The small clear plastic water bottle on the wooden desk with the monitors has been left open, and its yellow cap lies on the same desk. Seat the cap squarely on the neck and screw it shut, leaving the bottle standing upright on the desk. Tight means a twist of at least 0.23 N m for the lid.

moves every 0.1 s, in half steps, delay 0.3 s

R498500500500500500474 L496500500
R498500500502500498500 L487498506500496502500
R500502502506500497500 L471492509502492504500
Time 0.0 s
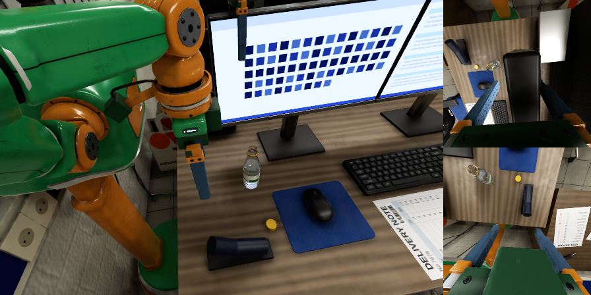C545 R486571307501600500516500401080e454509268 L506552388500600500484500599080e465515408

R502508502511498493500 L444486506500484504500e467476530
R506514499517498490500 L413484498496474504500e441462547
R508520501523496487500 L393492476487466506500e432468556
R512524501526494485500 L388502450476462505500e438484555
R516528502526494485500 L399514427469460508500e451500548
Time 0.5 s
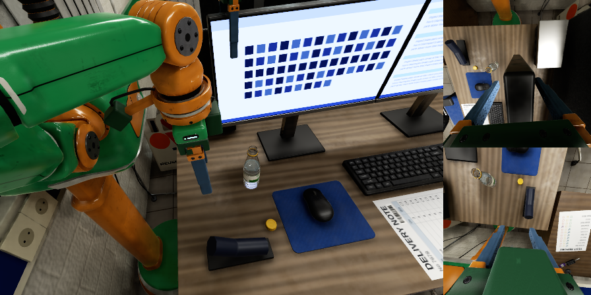C545 R488573307505600508517507402054e452514263 L496550389498600500473499596080e458510415

R521530504526492485500 L414524411461460514500e470512540
R523534506525492485500 L429534401458460519500
R525536507523492485500 L442540396454462523500
R525538507521492486500 L454550392455462527500
R525540507519492488500 L466558391455462531500e523520506
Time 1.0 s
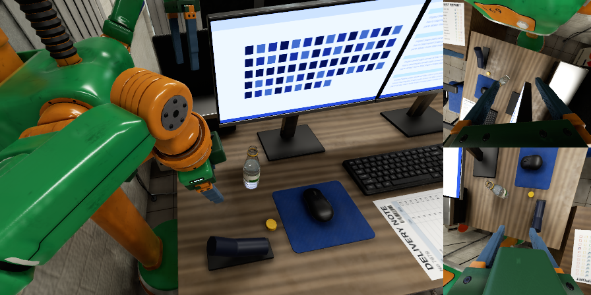C545 R493581308516593534526529408054e451540251 L472554369497596472440520577080e446510426

R525542507515494490500 L480566398457462533500e536520496
R525542505509494493500 L493570404457462533500e549528488
R527542507505496493500 L507574417455462531500e557542486
R529542507504496496500 L518576430455462529500e561560487
R529544507500496496500 L530574448454460523500
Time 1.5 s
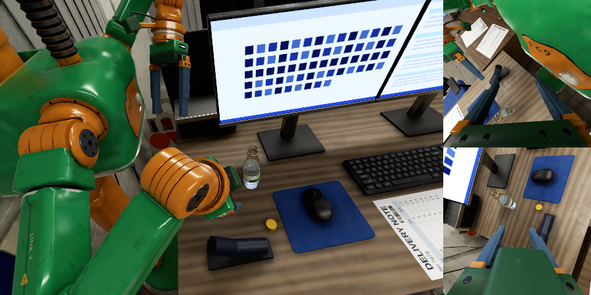C545 R500592310520584551536542417054e452567255 L465571341489577437413523543080e453515426

R529544509496498498500 L540572463454460517500
R529542509490498499500 L544568477453458513500
R531542509488498499500 L545564489455454509500
R531540509486498502500 L542558501460450504500
R529540507482498502500 L539552510466448504500
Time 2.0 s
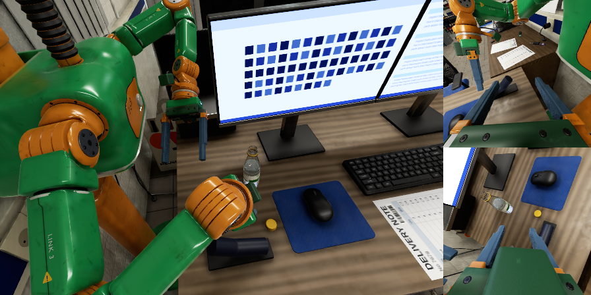C545 R508604312519584551540540418054e455571257 L474590327504542409401513502080e467540426

R529540505478498502500 L537548522470444503500
R529538505474498503500 L534542536476442503500
R529536507472498503500 L534536555482440502500
R529534505470496503500 L536534570488440503500
R525534505470496503500 L539530580494442505500
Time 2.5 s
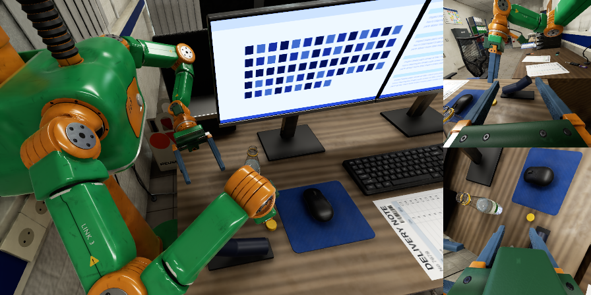C545 R516615315515592536542527413054e467575266 L484603330547514413412502453080e457573429

R523534504472496503500 L541526582499446508500
R518534500472494505500e534488538 L542522572505456511500
R514534498475494507500e534482534 L540518554510468515500
R510534497479496506500e526488531 L536516538515478523500
R504536496485496508500 L529512525519484530500
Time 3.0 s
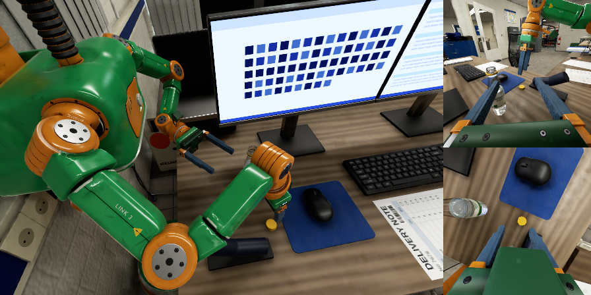C545 R523624317509599512546507411054e478575278 L495610350582514445445495417080e447582430

R498532496491494509500 L514508519522488532500
R493526495495496507500 L500508514521492530500
R494518497498498504500 L493506511517494522500
R494510499 L495504507510496513500
L496502504505498506500
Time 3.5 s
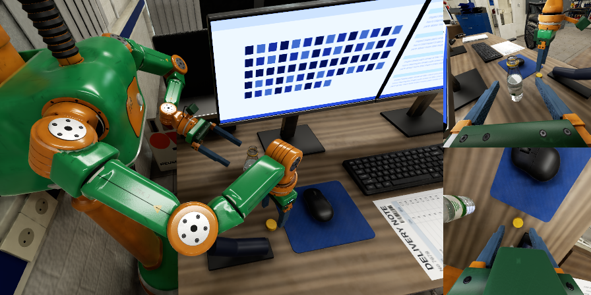C545 R524632316501600500550499413054e482574285 L501614357581543461458498409080e452577430

R498500500500500500500
hold
hold
hold
hold
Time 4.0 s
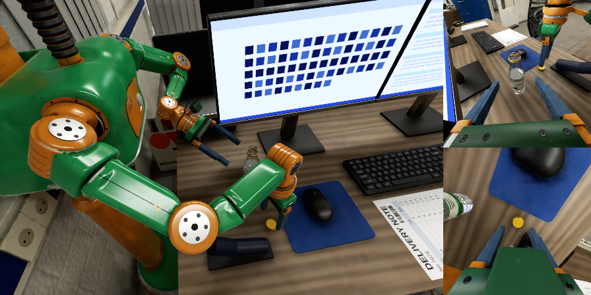C545 R524634316500600500550500414054e482575286 L501614358579550465460500409080e454575429

hold
R496498498 L496500500
hold
hold
L500500498
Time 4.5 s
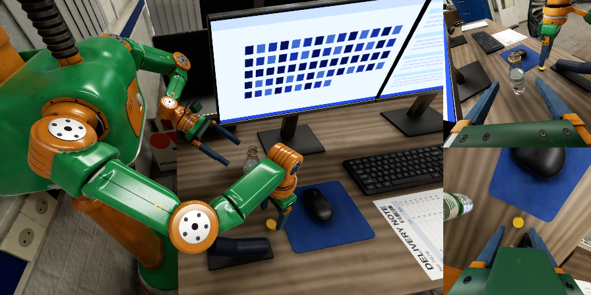C545 R524634316500600500550500414054e482575286 L500614358579550465460500409080e454575429

R498506500 L508510497
R500514500 L517524494
R502526500 L529544487500502500500
R502536500 L540560481500504500500
R502540500 L550562478500508500500
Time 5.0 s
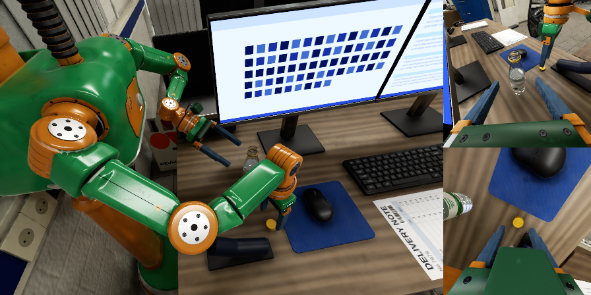C545 R524635316500600500550500414054e482575286 L502617358579550465460500408080e455576428

R502536500 L552556476500510502500
R500528500e503498508 L544540477500512502500
R498520500e504494504 L532524480500512500500
R498510500e504496502 L519512488500510500500
L507504493500506500500
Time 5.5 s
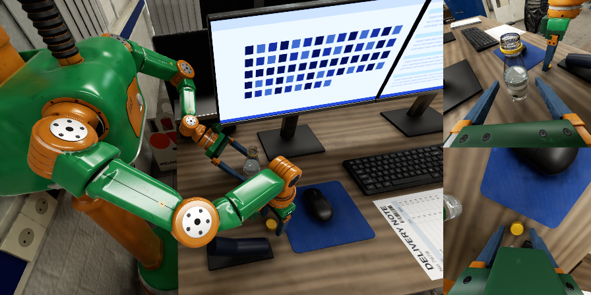C545 R525645316500600500550500414054e482577289 L515631351577550460453500411080e459579421

hold
L498500500
R496500500
hold
R498500500500500500460 L498500500500500500460
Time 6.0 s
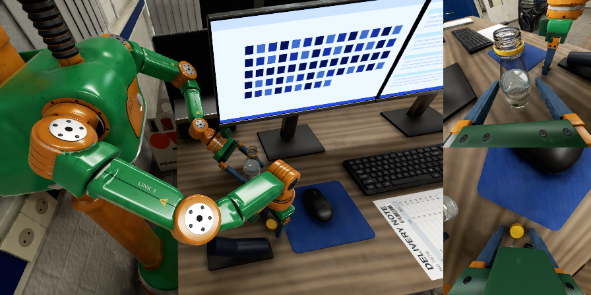C545 R525646316500600500550500414054e482576289 L518633350575550456449500414080e460579419

R498498500500500500460 L498498500500500500460
R498498500500500500460 L498498500500500500460
R498498500500500500490 L498500500500500500460
R498500500500500500490 L498500500500500500490
R496500500500500500490 L498500500500500500490
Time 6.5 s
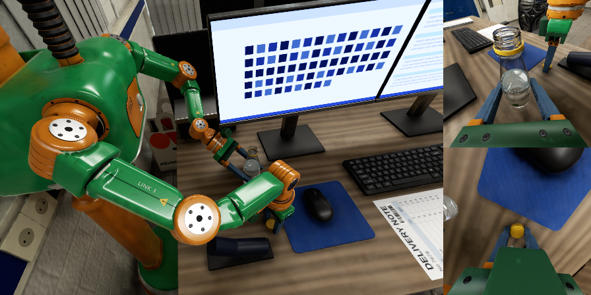C545 R525646316500600500550500414031e482576289 L518633350574550456449500414049e460579419

R496496500 L498500500500500500490
R498484500
R498468500
R496440504500498500500
R495414511
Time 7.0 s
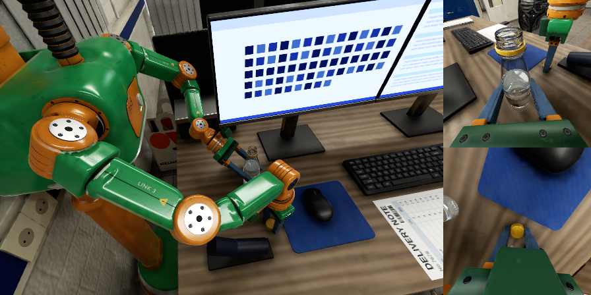C545 R525645316500600500550500414031e482576288 L518633350574550456449500414050e460579419

R490402521500496502500
R485400532500494502500e523456504
R483404542500492502500e527444511
R480408553500492502500e530432521
R479412561500494504500e528432531
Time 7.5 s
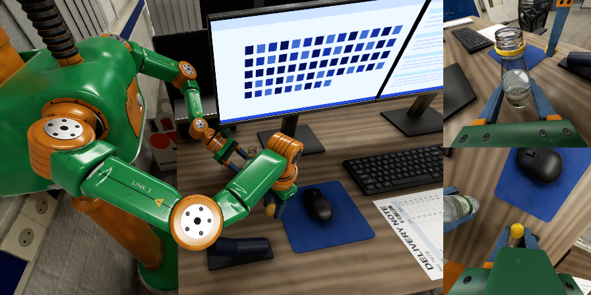C545 R524623320501600500553499415031e485568285 L518633350575550456449500414050e460579419

R475420565500494504500e522434538
R470438578500494502500e518450550
R468458588502494502500e515460563
R471480584502494502500e509476561
R476496569502494502500
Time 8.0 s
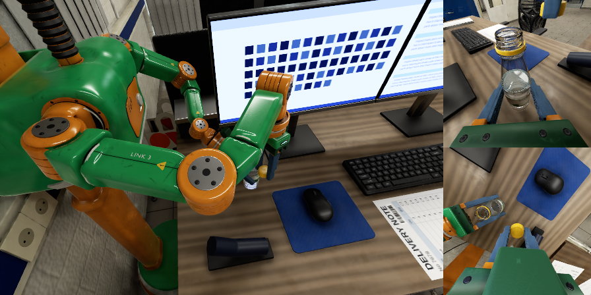C545 R518602336501600499558499418031e492551293 L518633350575550456449500414050e460579419

R481504548502494500500
R487504532502496500500
R492502517
R495502507
hold
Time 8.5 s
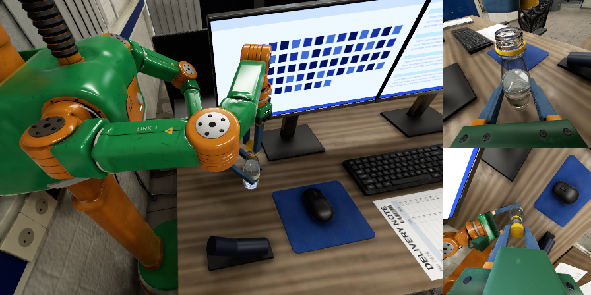C545 R513600352500600499562499421031e493548306 L518633350574550456449500414050e460579419

R498500500
hold
hold
hold
R502502498
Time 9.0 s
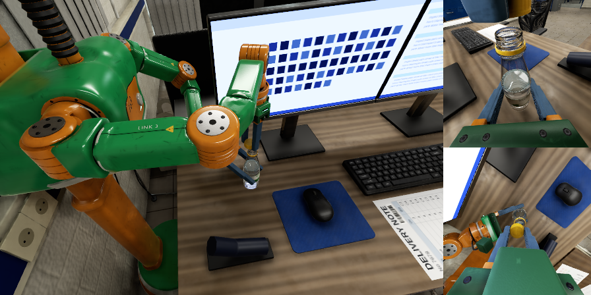C545 R512600353500600500562500421031e493549307 L518633350574550456449500414050e460579419

R506504497
R506506497
R506508497
R504510498
R500512498
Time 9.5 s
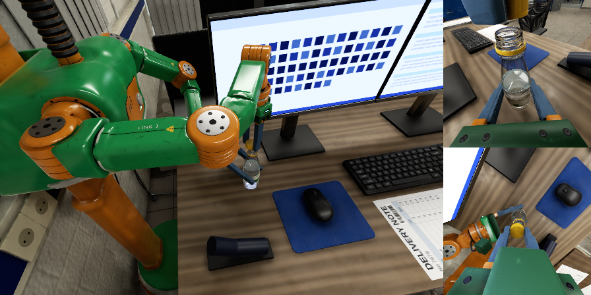C545 R513601353500600500562500421031e493549307 L518633350574550456449500414050e460579419

R498514498
R498514500
R498512500
R498510500500504500500
R498506498500522500500
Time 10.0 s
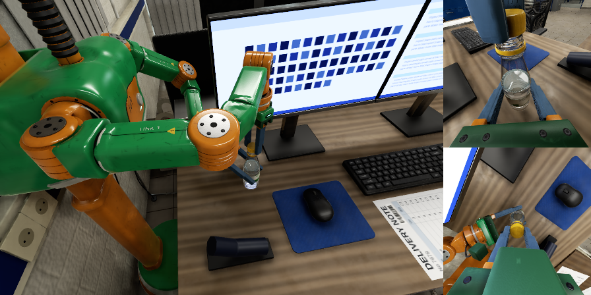C545 R514605353500600500562500421031e493551307 L518633350574550456449500414050e460579419

R498504498500546500500
R498504500500578500500
R498504500500600502500
R498504500500610502500
R498504500500614502500
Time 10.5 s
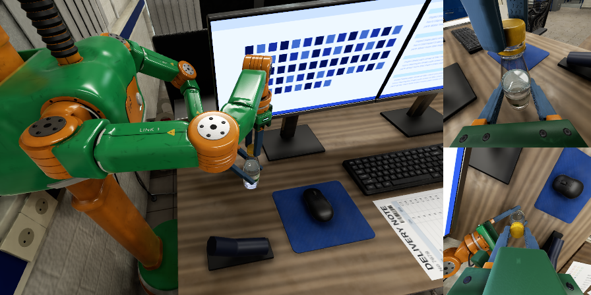C545 R514606353500600500533500406031e493551307 L518633350574550456449500414050e460579419

R498504500500614502500
R498504500500614502500
R498504500500614502500
R498504500500614502500
R498504500500614502500
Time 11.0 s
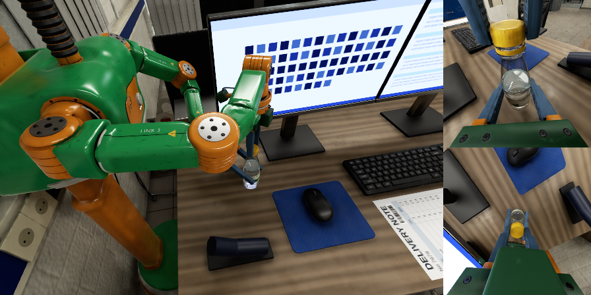C545 R514606353500600500437500423031e493552307 L518633350574550456449500414050e460579419

R498504500500612502500
R498504500500612502500
R498504500500614502500
R498504500500614502500e498514504
R498504500500614502500
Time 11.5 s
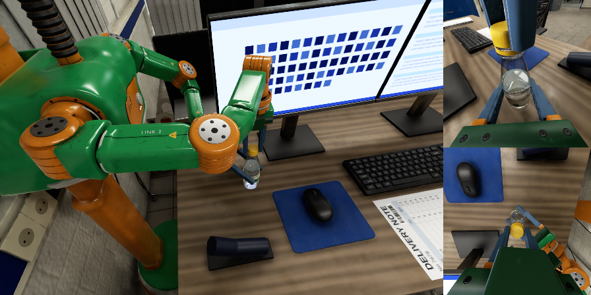C545 R514606353500600499401501514031e492553307 L518633350574551456449499414050e460579419

R498504500500612502500
R498504500502612502500
R498504500502614500500
R498504500500614502500e500500500
R498504500500614502500
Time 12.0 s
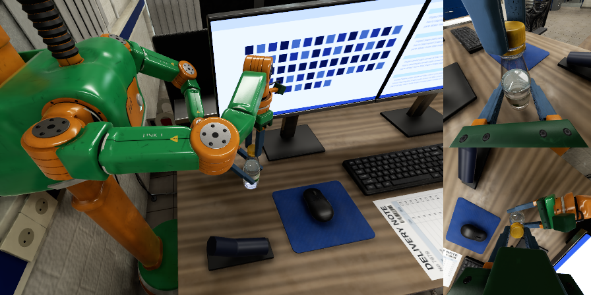C545 R514606353500600499462501592031e492555308 L518633350574551456449500414050e460579419

R498504500500614500500
R498504500502614500500
R500504500502612500500
R500504500500610502500e500496500
R498504500500606502500
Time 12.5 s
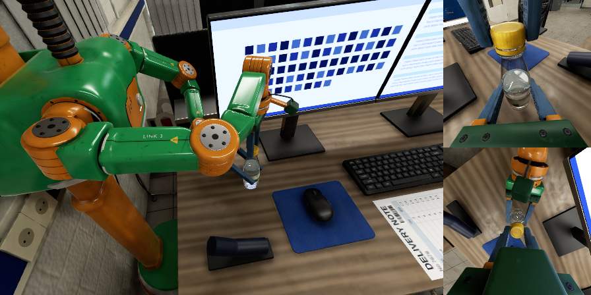C545 R514606353500600499560500580031e492556308 L518633350574550456449500414050e460579419

R498504498500582500500
R498504498500554500500
R500504500500528500500
hold
hold
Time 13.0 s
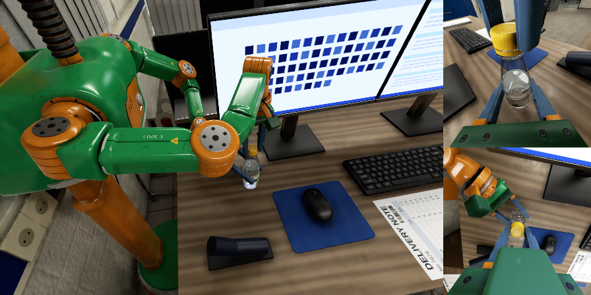C545 R514606353500600500599500517031e492556307 L518633350573551455448499415049e460579420

R500502500500506500500
hold
R500502500500506500521 L498500500502496498531
hold
R498502498
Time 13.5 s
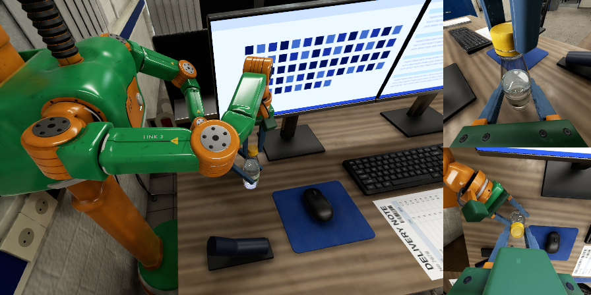C545 R514606353500600500599500513031e492556308 L518633350573551455448499415049e460579420

hold
R496498498 L496498500
R498486498 L487496506500498500500
R498472500 L472492515500496500500
R498454500 L451486526500492500500
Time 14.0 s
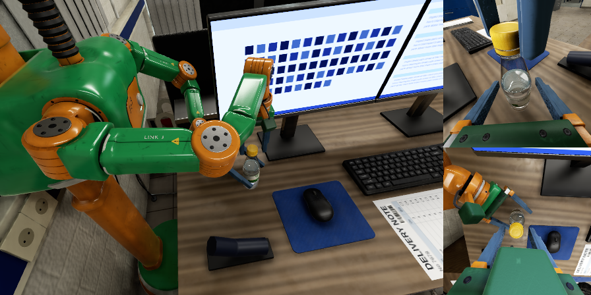C545 R514607353500600500599500511052e492556307 L518633350574550456449500414080e460579419

R496438500e504452504 L433480534500490498500
R496432498e502440502 L427478534500488498500e467502532
R498436498e498442504 L433478530500488500500
R498458500e497458506 L456486517500492500500
R498482500e496480500 L479496506500494500500
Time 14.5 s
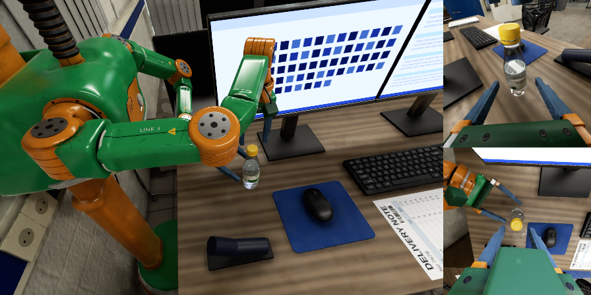C545 R514594353500600500599500511052e493547308 L504629357578550461455500411080e453580427

R500496498
L498500500
hold
hold
hold
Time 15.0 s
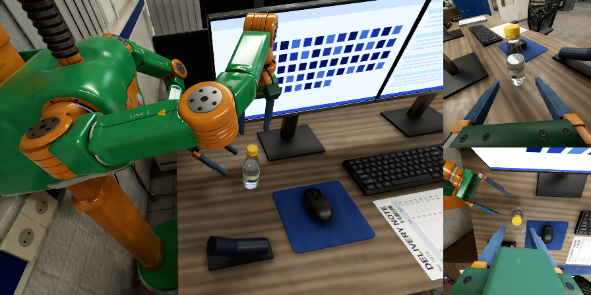C545 R515588353500600500599500511052e492541308 L499627359579550465460500408080e450580428

hold
hold
R498500496
hold
hold
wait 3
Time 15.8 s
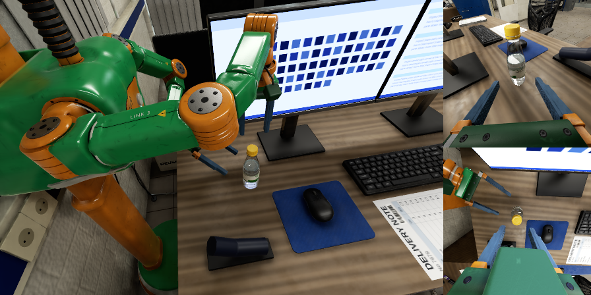C545 R514588353500600500599500511052e492541308 L498627359579550465460500408080e450580428

hold
hold
hold
hold
hold
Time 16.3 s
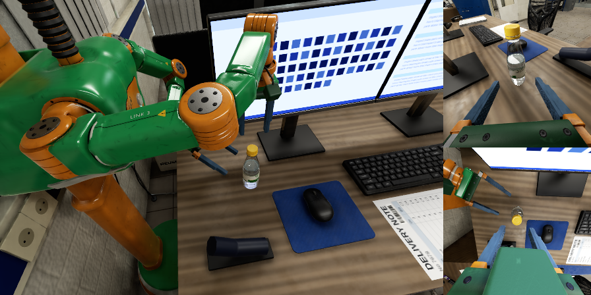C545 R514588353500600500599500511052e492541308 L498627359579550465460500408080e450580428

hold
hold
hold
hold
hold
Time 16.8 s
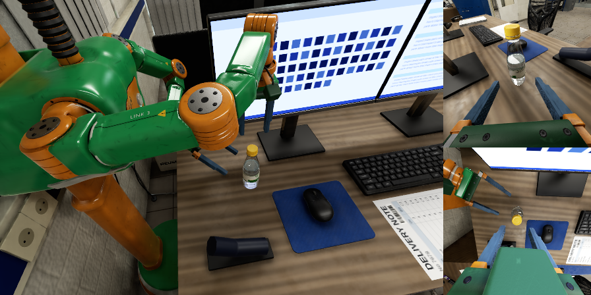C545 R514588353500600500599500511052e492541308 L498627359579550465460500408080e450580428

done
